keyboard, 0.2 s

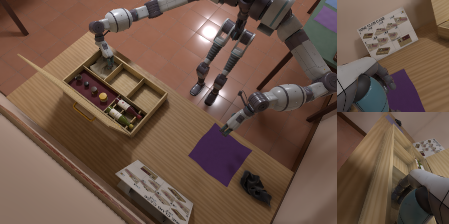R -340 1345 960, -19 97 -18, 59 -4 -81, 61, tips 21 17 153, 30 99 155, 6 98 154. L 439 1203 444, -11 99 8, 61 0 80, 50, tips 21 -23 153, 30 -93 154, 6 -93 155. Base. Camera 2197, 7 91 40, 100 -8 0

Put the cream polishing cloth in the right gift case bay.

R> a1 w1 q1 z13 thumb 1 -3 0 index 0 2 0 middle 0 1 0
